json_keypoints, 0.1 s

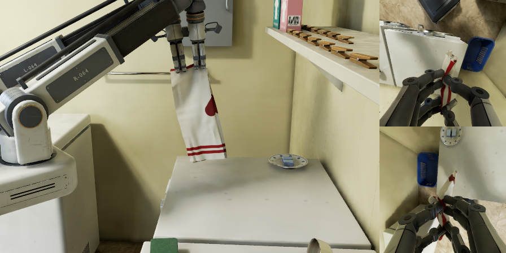R 641 -212 379, 19 10 -98, -59 -78 -20, 0, tips 0 -7 143, 12 8 145, -12 8 145. L 589 -173 367, 7 -18 -98, 62 78 -9, 0, tips 0 10 143, 12 -5 145, -12 -5 145. Camera -296 -1256 575, 62 73 -28, 76 -65 -1
{"right": {"points": [617.3, -223.3, 496.6, 646.5, -203.7, 381.4, 634.7, -219.4, 377.5], "thumb": [0.0, -7.4, 143.1], "index": [11.5, 8.5, 145.1], "middle": [-11.5, 7.9, 144.9]}, "left": {"points": [580.6, -151.8, 484.4, 595.7, -165.2, 365.7, 583.2, -180.7, 367.6], "thumb": [0.0, 10.2, 143.3], "index": [11.5, -4.5, 144.6], "middle": [-11.5, -4.5, 144.9]}}

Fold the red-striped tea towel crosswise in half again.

{"right": {"points": [604.4, -216.3, 493.0, 634.0, -196.3, 378.0, 622.2, -211.9, 374.0], "thumb": [0.0, -4.8, 142.1], "index": [11.5, 5.9, 144.2], "middle": [-11.5, 6.9, 144.7]}, "left": {"points": [570.1, -145.0, 482.1, 583.3, -157.4, 363.0, 570.5, -173.4, 365.0], "thumb": [0.0, 7.9, 142.4], "index": [11.5, -2.0, 143.6], "middle": [-11.5, -3.3, 144.0]}}
